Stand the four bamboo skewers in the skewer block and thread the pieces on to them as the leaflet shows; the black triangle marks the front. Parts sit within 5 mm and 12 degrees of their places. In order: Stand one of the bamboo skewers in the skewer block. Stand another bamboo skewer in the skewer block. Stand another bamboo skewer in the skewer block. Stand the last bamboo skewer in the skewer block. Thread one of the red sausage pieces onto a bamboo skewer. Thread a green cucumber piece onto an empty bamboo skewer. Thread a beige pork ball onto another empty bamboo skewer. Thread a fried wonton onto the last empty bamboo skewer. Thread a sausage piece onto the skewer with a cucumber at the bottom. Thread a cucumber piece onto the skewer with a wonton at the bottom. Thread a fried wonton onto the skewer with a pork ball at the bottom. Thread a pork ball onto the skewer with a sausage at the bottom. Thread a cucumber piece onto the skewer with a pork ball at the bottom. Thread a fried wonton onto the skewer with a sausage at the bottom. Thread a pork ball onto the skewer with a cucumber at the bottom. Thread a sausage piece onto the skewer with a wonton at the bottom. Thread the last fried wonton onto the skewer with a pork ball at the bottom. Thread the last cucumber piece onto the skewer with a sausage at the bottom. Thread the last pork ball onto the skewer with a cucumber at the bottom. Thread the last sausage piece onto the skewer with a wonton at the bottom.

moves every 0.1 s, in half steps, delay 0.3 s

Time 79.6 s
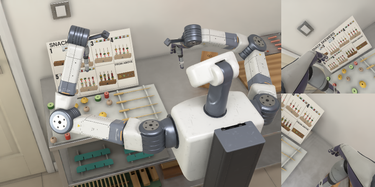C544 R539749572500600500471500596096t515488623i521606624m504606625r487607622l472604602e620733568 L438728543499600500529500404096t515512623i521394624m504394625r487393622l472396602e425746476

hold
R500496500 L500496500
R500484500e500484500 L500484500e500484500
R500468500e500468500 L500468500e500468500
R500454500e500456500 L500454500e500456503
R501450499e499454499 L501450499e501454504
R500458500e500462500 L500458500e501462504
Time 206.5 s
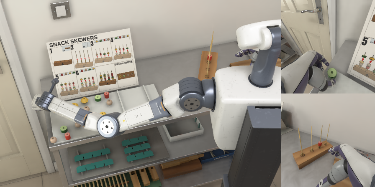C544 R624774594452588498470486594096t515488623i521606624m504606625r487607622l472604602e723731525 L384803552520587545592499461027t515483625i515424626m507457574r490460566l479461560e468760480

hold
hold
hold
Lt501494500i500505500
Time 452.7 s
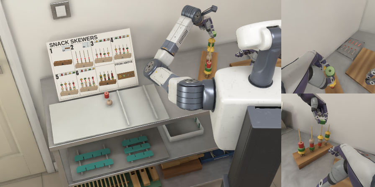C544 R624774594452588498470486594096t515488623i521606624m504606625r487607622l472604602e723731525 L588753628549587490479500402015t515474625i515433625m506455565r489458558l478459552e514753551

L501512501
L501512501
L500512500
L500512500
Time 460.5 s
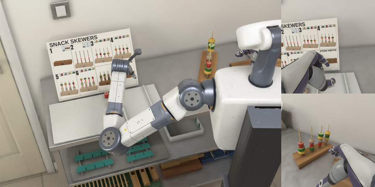C544 R624774594452588498470486594096t515488623i521606624m504606625r487607622l472604602e723731525 L483773572541587529557500418024t515481624i515426625m506457574r490460566l479461559e473764460

L447536465500478500500
L449536467500484500500
L449536467500488500500
L449536467500492500500
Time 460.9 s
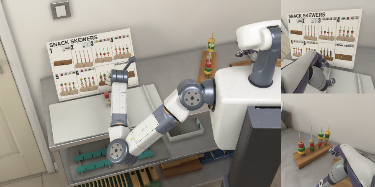C544 R624774594452588498470486594096t515488623i521606624m504606625r487607622l472604602e723731525 L472780565533587537575500434024t515481624i515426625m506457574r490460566l479461559e480770452

L456538471
L466536481499498501500
L477534486
L484530490
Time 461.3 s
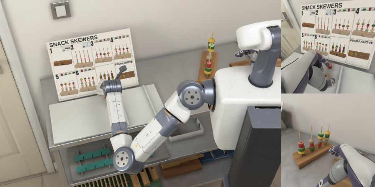C544 R624774594452588498470486594096t515488623i521606624m504606625r487607622l472604602e723731525 L461788558529586541581500442024t515481624i515426625m506457574r490460566l479461559e486772446

L491522494
L494516497
hold
L500502500
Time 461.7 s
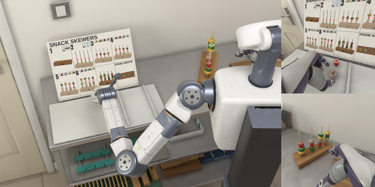C544 R624774594452588498470486594096t515488623i521606624m504606625r487607622l472604602e723731525 L455795554529587540582500442024t515481624i515426625m506457574r490460566l479461559e488773443

L500500500
hold
L500500500
L501504501
L501506504
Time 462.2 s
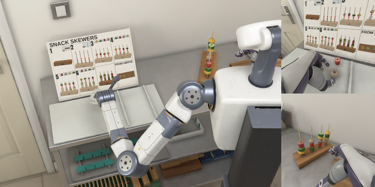C544 R624774594452588498470486594096t515488623i521606624m504606625r487607622l472604602e723731525 L454798554529587540582500442024t515481624i515426625m506457574r490460566l479461559e489774443

L501510504
L503516506
L504520507
L504522510
L506520508
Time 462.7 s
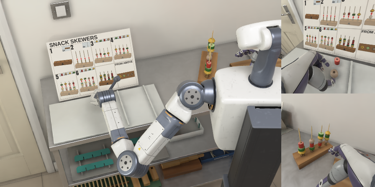C544 R624774594452588498470486594096t515488623i521606624m504606625r487607622l472604602e723731525 L454799554529587541582500442024t515481624i515426625m506457574r490460566l479461559e489774443

L506516508
L506512506
L503508503
L501504501
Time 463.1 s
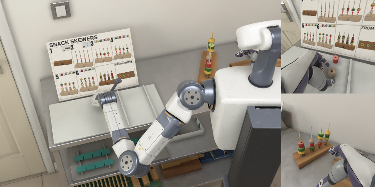C544 R624774594452588498470486594096t515488623i521606624m504606625r487607622l472604602e723731525 L456803556529587540582500442024t515481624i515426625m506457574r490460566l479461559e490776445

L500502500
hold
hold
Lt500495500i499503500
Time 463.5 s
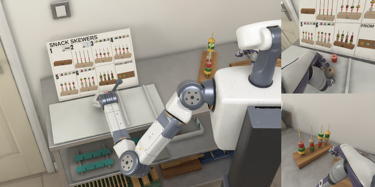C544 R624774594452588498470486594096t515488623i521606624m504606625r487607622l472604602e723731525 L456805557529587540582500442024t515481624i515426625m506457574r490460566l479461559e491777445

hold
Li500504500
Lt500496500i500504500
Lt500496500
Li500503500
Lt500496500i500504500
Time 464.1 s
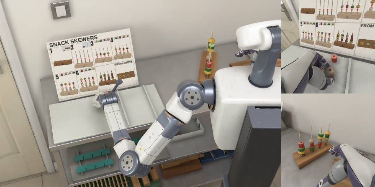C544 R624774594452588498470486594096t515488623i521606624m504606625r487607622l472604602e723731525 L456805557529587540582500442018t515476624i515429625m507457574r490460566l479461559e491777445

Lt500496500
Lt500496500i500504500
Lt500497499i500503499
Lt501496499i501505499m500500497r500500497l500500497
